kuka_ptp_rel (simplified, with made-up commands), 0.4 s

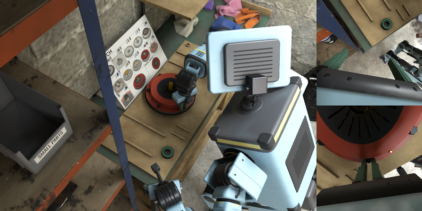R joints 135 18 -91 108 -79 89 -66, 427 -17 72, 0 0 -100, -39 -92 0, 14. L joints 149 115 -79 138 119 -93 -16, 288 398 155, 33 -35 -88, -72 -70 0, 110. Torso joints 303. Base. Camera 89 723 1237, 31 -48 -82, -84 -55 0

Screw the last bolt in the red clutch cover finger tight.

R: PTP_REL {A1 1.83, A2 -0.68, A3 -1.78, A4 -0.85, A5 1.33, A6 -1.60, A7 28.71}
R: GRIP(0.0)
L: PTP_REL {A1 0.12, A2 -0.05, A3 0.18, A4 -0.09, A5 0.16, A6 -0.17, A7 0.05}
SET_torso({t1 -1.1})
